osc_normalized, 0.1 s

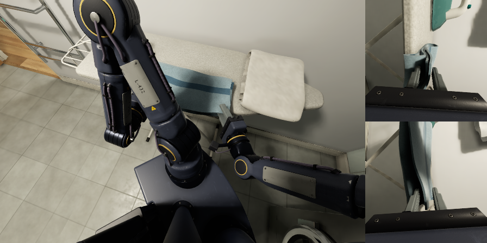R 264 244 916, 26 95 -18, 14 15 98, 28. L 61 449 919, 71 67 -20, 14 14 98, 26. Camera -1 57 1404, 20 39 -90, 89 -46 0

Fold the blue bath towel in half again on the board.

[0.000, 0.000, 0.000, 0.000, 0.000, 0.000, 0.97, 0.000, 0.000, 0.000, -0.004, 0.002, 0.001, 0.60]
